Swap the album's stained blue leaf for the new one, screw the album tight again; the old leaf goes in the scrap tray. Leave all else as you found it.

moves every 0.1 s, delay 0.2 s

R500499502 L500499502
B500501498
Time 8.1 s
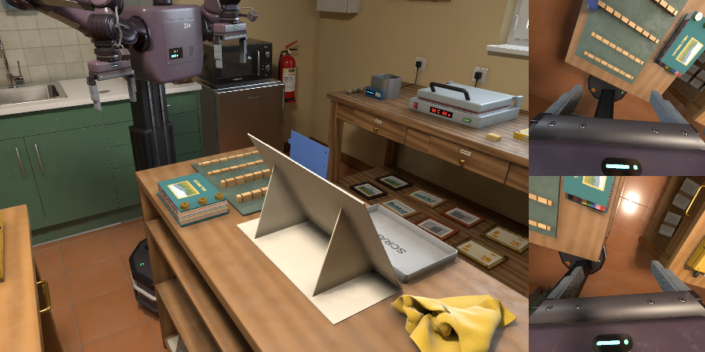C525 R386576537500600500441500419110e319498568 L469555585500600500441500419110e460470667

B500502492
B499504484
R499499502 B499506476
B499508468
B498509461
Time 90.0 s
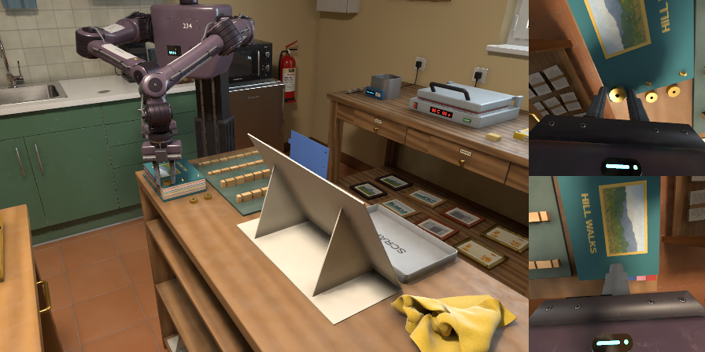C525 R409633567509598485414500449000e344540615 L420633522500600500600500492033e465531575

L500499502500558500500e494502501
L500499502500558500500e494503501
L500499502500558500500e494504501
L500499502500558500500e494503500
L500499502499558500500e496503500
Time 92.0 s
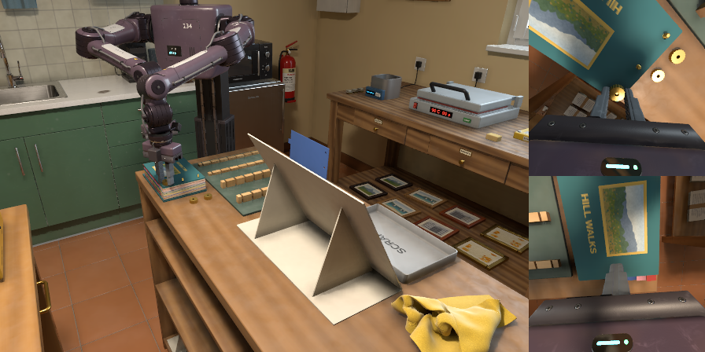C525 R409633567509598485414500449000e344540615 L420633522500600500594500467024e467540575

L499499504500442500500e494502502
L499499504500443500500e493502501
L499499503500443500500e493503502
L499499503500442500500e493503502
L498499503500442501500e495500501
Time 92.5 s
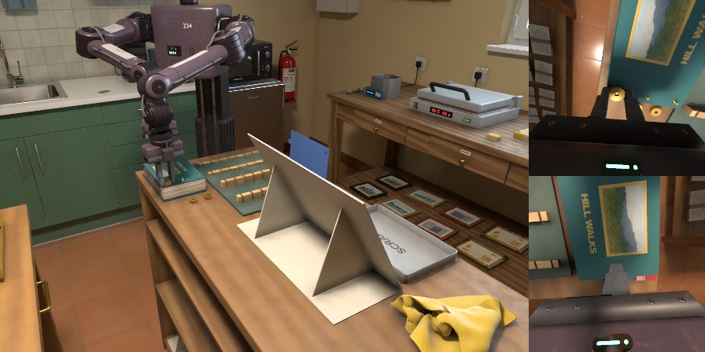C525 R409633567509598485414500449000e343540615 L421633522500600500572500570024e468539575

L498499503500442501500e495501500
L498499503500443500500e493503501
L498499502500443500500e493504501
L498499502500442500500e493502502
L498499502499442500500e495502501
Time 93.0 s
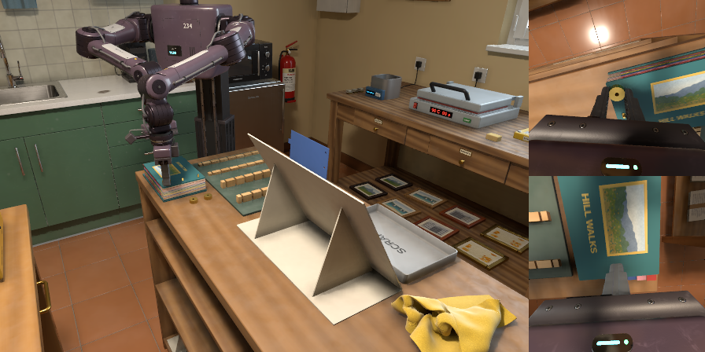C525 R409633567509598485414500449000e343540615 L421633522500600500469500595024e468539575

L498499501499442500500e495502502
L499499501500442501515e495502500
L499499501500442501509
L499499501499447500500
L499499501499467500500
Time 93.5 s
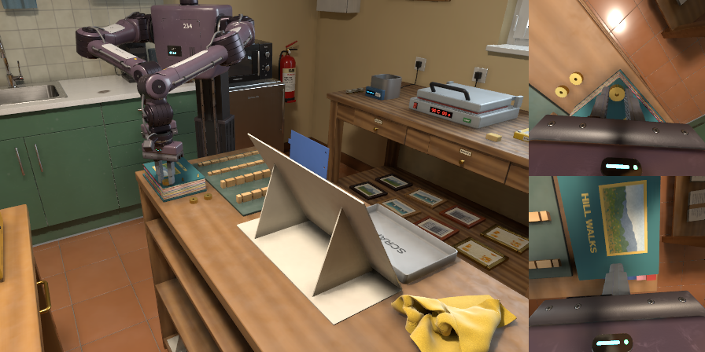C525 R409633567509598485414500449000e343540615 L421633522500600500401500514024e468540575

hold
hold
hold
L500499503500500500500
hold
L500499502
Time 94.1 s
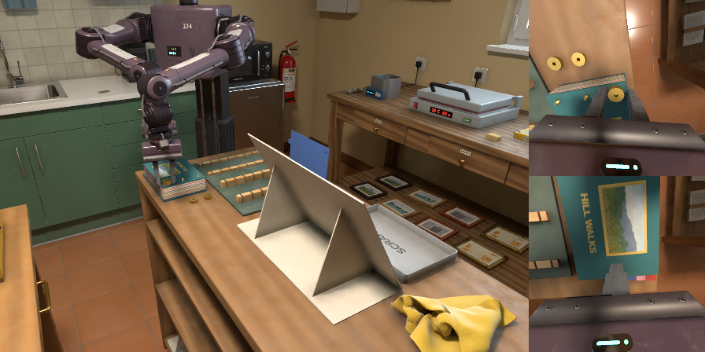C525 R409633567509598485414500449000e343540615 L420633522500600500404500474033e468542575

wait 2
L500499503500525500500e493494500
L500499503500550500500
L500498502500557500500
L500499502500557500500
L500498501500558500500
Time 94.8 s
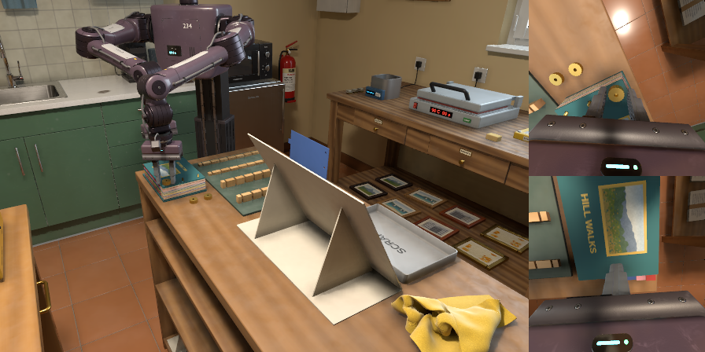C525 R409633567509598485414500449000e343540615 L420633522500600500402500522033e467539575

L500499502500558500500e490488501
L500499502499557500500
L500498502499557500500
L501498502500558500500
L500499502500558500500e493500501
